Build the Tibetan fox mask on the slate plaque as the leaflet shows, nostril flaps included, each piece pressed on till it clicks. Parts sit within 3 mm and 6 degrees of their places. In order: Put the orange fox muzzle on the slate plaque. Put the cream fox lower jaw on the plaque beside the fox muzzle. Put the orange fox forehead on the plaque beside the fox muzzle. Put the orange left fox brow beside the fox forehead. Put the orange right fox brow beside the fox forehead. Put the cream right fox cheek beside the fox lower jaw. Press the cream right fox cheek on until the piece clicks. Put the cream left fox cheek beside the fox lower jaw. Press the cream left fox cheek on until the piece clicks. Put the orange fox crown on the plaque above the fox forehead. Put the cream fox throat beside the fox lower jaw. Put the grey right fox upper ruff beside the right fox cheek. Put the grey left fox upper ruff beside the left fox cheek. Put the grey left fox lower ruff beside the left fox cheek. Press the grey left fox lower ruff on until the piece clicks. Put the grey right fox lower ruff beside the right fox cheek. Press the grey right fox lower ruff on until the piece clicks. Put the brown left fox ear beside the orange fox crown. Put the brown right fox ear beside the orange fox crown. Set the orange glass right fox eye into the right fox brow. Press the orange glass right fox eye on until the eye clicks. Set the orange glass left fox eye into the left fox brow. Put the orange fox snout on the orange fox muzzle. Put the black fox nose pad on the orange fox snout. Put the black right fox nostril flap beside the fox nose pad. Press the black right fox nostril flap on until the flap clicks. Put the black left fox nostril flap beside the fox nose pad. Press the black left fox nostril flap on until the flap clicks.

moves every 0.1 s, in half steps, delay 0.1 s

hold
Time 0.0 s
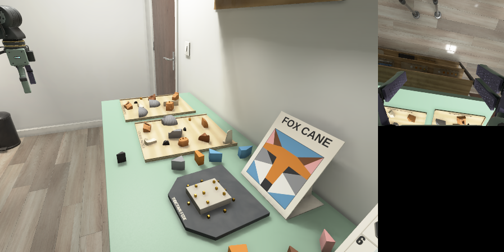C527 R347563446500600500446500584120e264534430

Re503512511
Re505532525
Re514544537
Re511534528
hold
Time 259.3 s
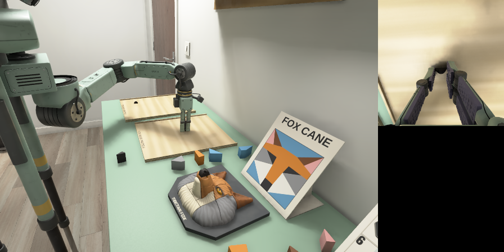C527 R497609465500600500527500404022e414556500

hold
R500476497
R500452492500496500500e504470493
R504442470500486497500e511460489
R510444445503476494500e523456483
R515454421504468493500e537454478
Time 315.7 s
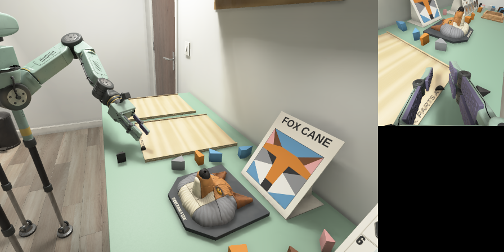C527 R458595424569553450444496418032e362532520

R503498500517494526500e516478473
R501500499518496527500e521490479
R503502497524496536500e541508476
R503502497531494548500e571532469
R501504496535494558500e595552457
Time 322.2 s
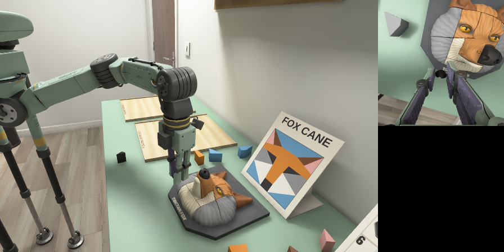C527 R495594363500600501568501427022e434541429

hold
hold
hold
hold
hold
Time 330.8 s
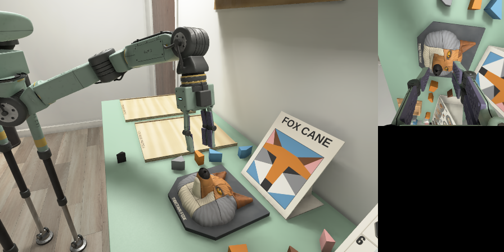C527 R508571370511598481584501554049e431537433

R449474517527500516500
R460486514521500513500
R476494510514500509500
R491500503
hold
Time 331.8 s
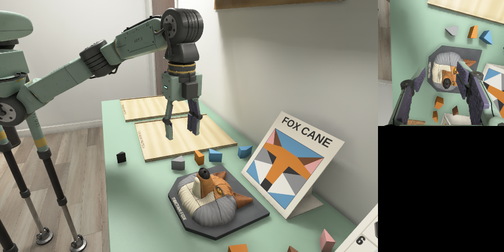C527 R498566373500600500584500554060e429531426

hold
hold
hold
hold
hold
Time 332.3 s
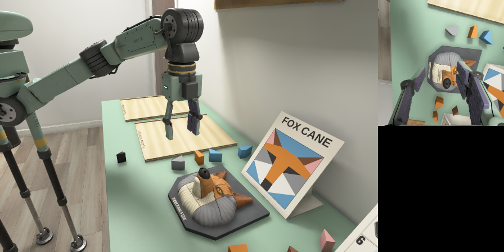C527 R498566373500600500584500554060e429531426

done
